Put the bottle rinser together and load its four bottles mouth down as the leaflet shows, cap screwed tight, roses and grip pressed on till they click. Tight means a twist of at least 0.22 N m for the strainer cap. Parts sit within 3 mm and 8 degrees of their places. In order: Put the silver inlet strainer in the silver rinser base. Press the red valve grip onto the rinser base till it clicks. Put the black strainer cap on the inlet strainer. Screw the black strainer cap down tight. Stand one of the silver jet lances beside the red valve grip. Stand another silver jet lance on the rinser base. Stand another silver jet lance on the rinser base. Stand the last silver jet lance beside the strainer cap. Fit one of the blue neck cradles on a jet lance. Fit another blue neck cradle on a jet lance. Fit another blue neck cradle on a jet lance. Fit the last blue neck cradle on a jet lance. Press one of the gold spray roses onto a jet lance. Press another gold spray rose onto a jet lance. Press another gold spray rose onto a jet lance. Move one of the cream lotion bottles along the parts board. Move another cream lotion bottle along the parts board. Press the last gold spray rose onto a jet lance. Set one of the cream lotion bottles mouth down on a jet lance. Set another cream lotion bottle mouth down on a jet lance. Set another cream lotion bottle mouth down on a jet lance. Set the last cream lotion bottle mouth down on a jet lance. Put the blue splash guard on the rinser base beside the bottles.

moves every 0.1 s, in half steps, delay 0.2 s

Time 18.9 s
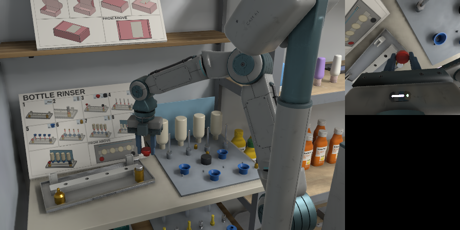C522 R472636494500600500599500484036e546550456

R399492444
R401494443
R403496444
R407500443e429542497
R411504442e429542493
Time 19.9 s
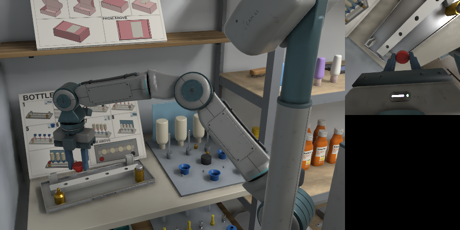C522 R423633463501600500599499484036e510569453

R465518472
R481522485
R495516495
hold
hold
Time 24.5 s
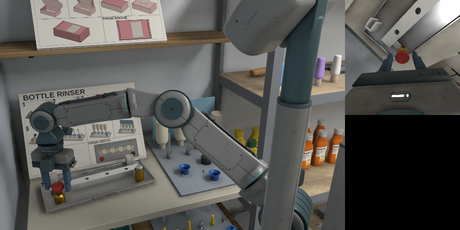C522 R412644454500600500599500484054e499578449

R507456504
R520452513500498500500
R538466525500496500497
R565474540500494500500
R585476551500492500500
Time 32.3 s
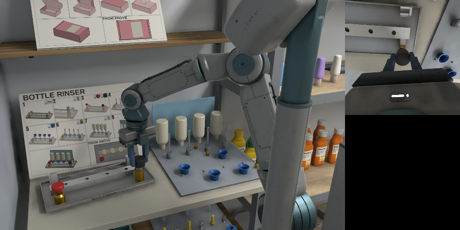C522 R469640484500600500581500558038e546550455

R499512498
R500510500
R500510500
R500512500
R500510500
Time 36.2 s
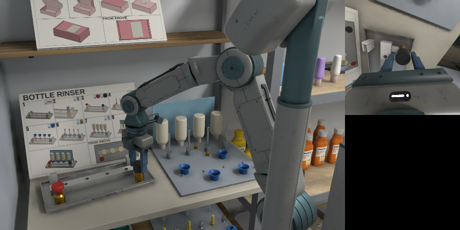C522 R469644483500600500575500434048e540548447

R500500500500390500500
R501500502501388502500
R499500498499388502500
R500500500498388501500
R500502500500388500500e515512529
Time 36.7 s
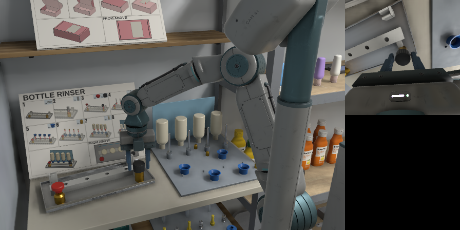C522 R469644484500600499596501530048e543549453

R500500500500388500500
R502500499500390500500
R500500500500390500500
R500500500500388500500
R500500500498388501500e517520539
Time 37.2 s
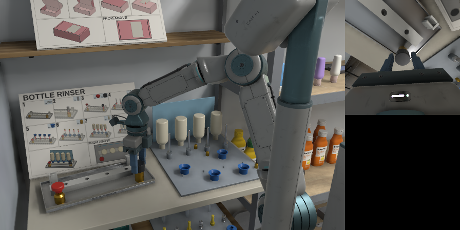C522 R469644484500600499525501597048e547552460

R500502500498388501500
R502502499500388500500
R500500500501388502500e516524541
R500500500498390501500
R501500502498390501500
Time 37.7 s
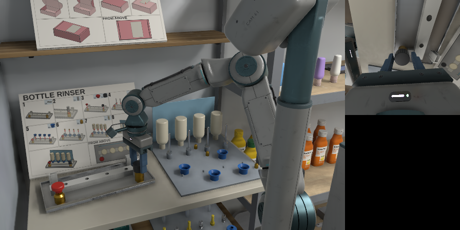C522 R469644483501600499430502572048e550557469

R499502498500388500500
R501500498501388502500e514536542
R500500500498390501500
R501500502498390501500
R498502501500388500500
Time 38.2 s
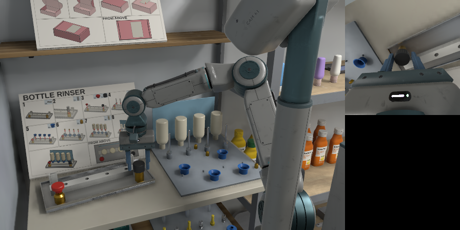C522 R469644483501600499402501478048e554565480

R499502498501388502500
R499502498498396501500e506544536
R500500500498434501500
R500500500
R502498499500496500500
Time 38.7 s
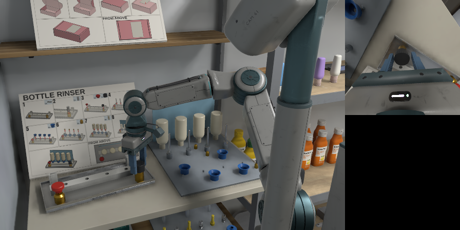C522 R469644483501600500465500406048e556576490

hold
hold
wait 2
R499502498
hold
R499500498
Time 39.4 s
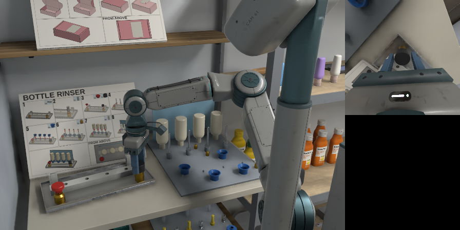C522 R469644484501600499476499403048e556577491

hold
hold
R500500500500500500460
R500500500500500500460
R499500496500500500461
hold
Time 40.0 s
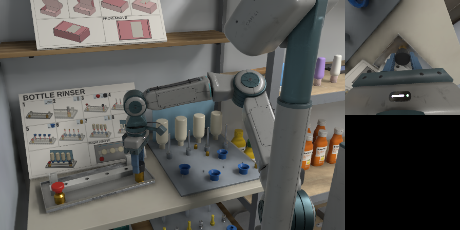C522 R469644484501600499476500403039e556577491

R499502498
R499504498
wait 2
R499504498500522500500
R499504498500558500500
R499504498500586500500
R499504496502596499500
R499504496502598499500
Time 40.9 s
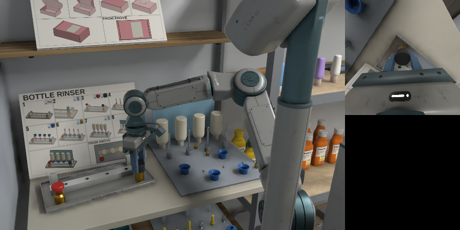C522 R469644484501600500458500409039e556575489

R499504496502600499500
R499502496502600499500
R499502496501598498500
R499502496501598498500
R499504496501598498500
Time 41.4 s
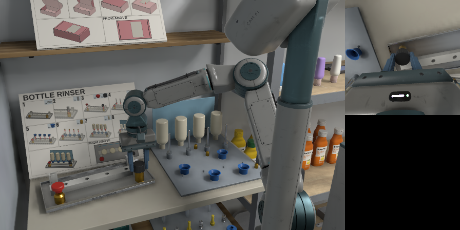C522 R469645484500600499403500475039e554565479

R499504496499598498500
R499504496499598498500
R497504497501598498500
R497504497499598498500
R497504497499598498500
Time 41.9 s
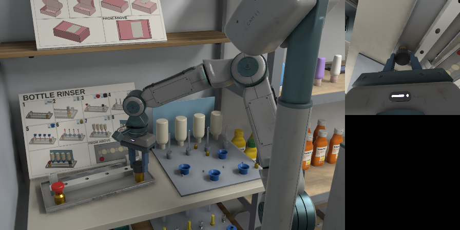C522 R469645484500600499419501559039e551557469

R497504497499600498500
R497504497500600500500
R497504497500598500500
R496502499500598500500
R496504499500598500500
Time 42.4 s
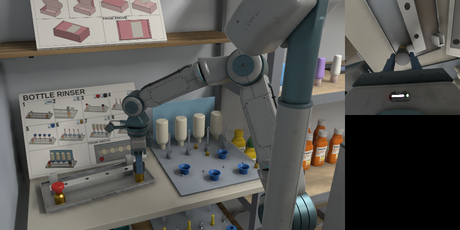C522 R469645483500600499494501600039e547553460

R496502499500598500500
R496502499500598500500
R496504499502598499500
R498504501502600499500
R498502501499600498500
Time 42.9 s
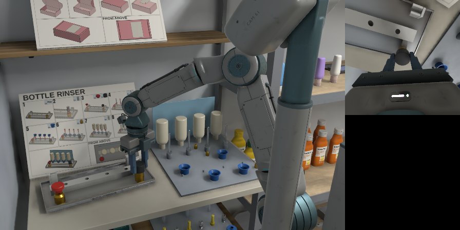C522 R469645483500600499573501568039e543550453

R498502501499598498500
R498502501502598499500
R498502501501598498500
R498502501501598498500
R500502500501598498500
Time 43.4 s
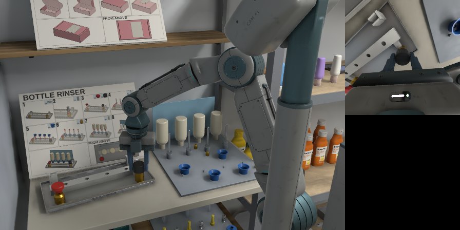C522 R469645483500600499599500486039e540549448

R500502500502598499500
R500502500501598498500
R500502500499598498500
R500502500500598500500
R500504500502590499500
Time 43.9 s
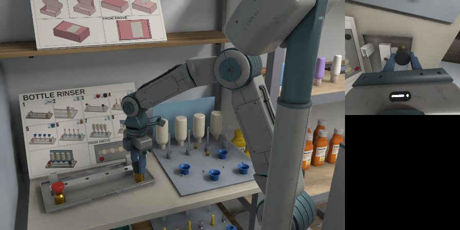C522 R469646483500600499551500414039e537548444

R500504500500558500500
hold
hold
hold
R500500500500500500514
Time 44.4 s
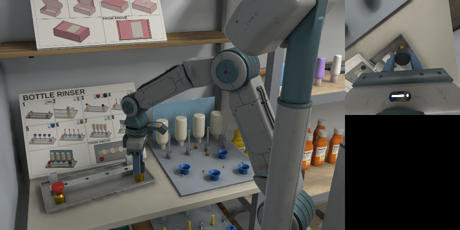C522 R469646483500600500492500400039e536548442

R502500499500492500509
R502500499500454500500
R500498500500412500500
R498500501500392500500
R500500500500388500500
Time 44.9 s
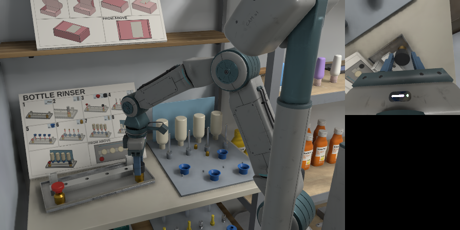C522 R469646483500600500505500400048e536548442

R500500500500388500500
R500500500500388500500
R501500502500390500500
R501500502500390500500
R500500500500388500500
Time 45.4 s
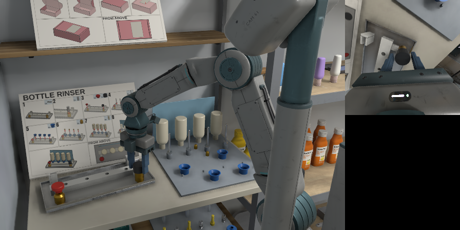C522 R469646483500600500587500451048e538549445

R500500500500388500500
R500500500500388500500e515504525
R500500500500388500500
R500500500500388500500
R499500498500388500500
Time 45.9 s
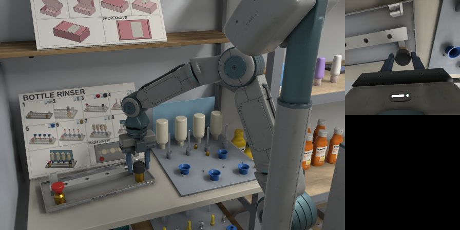C522 R469646483499600500588500548048e541549450

R500500500500388500500
R502500499500390500500
R502500499500390500500
R500500500500388500500e516514535
R498502501500388500500
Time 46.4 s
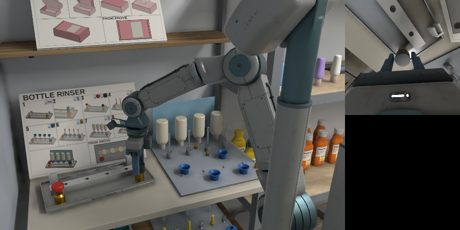C522 R469646483499600499505501600048e545551456

R500500500500388500500
R501500498500388500500
R500500500500388500500
R501502502500390500500e516526541
R500500500500390500500
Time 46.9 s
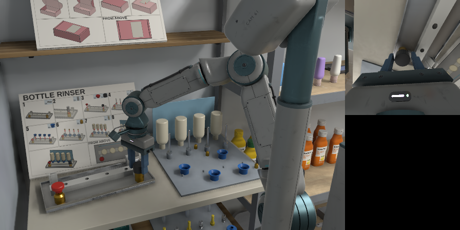C522 R469645483500600499417500556048e549555465

R502500499500388500500
R499500498500388500500
R500502500500388500500
R500502500500388500500e513538546
R500500500500388500500
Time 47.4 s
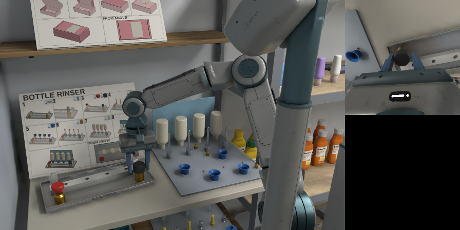C522 R469645483500600499409500459048e553562475

R500500500498396501500
R500500500498434501500
R500502500500476500500
hold
hold
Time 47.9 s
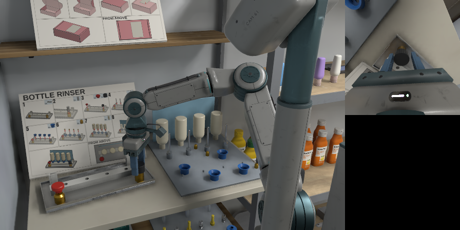C522 R469646483500600499474499403048e555570485

R500500500500500500460
R500498500500500500460
R500498500500500500460
R499498496500500500490
R499500498498500501490
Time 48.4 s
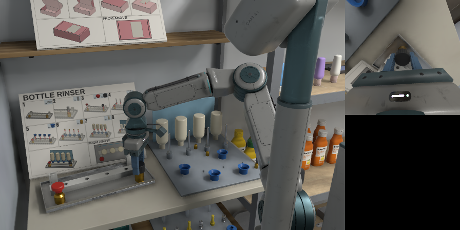C522 R469646484501600500476500403039e555570485

R499502498498500501490
R499504498
hold
R499506498
hold
R499504498500508500500
R499504498500540500500
R499504498500574500500
R499504496500594500500
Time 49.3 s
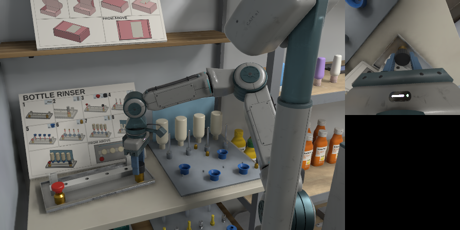C522 R469646484500600500471500404038e555570485

R499504496500598500500
R499504496500598500500
R499504496500598500500
R499502496500600500500
R499504496502600499500
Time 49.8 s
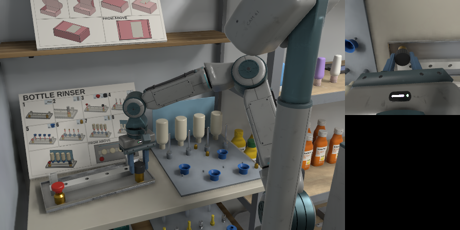C522 R469646484500600499410500457038e553562476

R499504496502598499500
R499504496502598499500
R499504496502598499500
R497502497502598499500
R497502497502598499500
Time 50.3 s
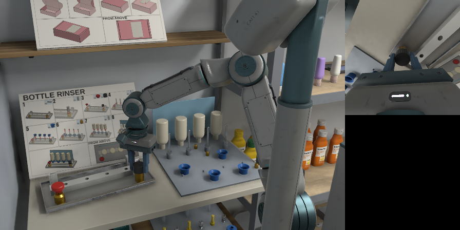C522 R469646484500600499410500543038e549556467

R497504497502600499500
R497504497502600499500
R497502497502598499500
R496502499502598499500
R496504499502598499500
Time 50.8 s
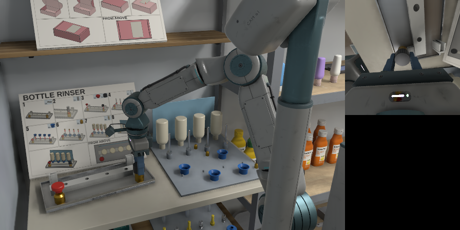C522 R469646483500600499477501597038e545552458

R496504499502598499500
R496504499502598499500
R496502499502600499500
R496502501502600499500
R496502501502598499500
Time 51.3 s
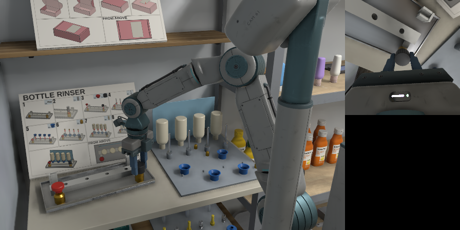C522 R469646483500600499560501580038e542550452

R496504501502598499500
R498502501502598499500
R498502501501598498500
R498504501501598498500
R498504501501598498500
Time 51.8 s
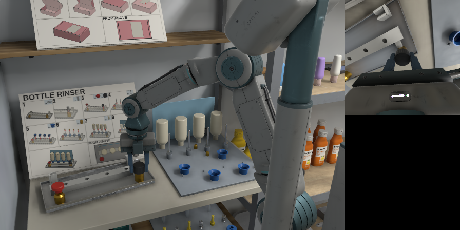C522 R469647483500600499600500504038e539549447

R498502501501600498500
R500502500501600498500
R500502500501598498500
R500502500501598498500
R500504500499598498500
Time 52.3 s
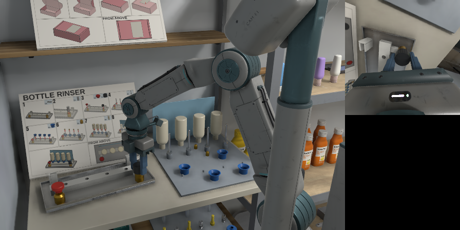C522 R469647483500600500565500424038e537548443

R502502499499596498500
R502502499499576498500
R502502499499538498500
R502502499499510498500
hold
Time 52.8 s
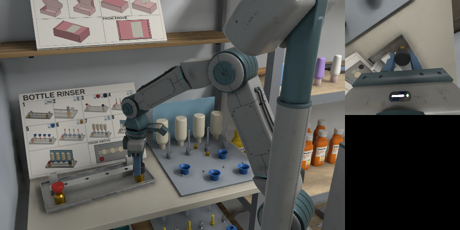C522 R469647483500600500494500400038e534548440

hold
R500500500500500500514
R502498499499492498509
R502500499499454498500
R500500500500414500500
R501500502500394500500
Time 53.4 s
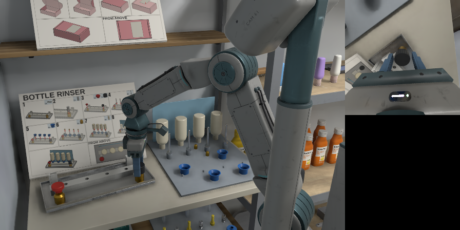C522 R469647483500600499498500400047e534548440

R500498500500390500500
R500500500500388500500
R500500500500388500500
R500500500500388500500
R500500500500388500500
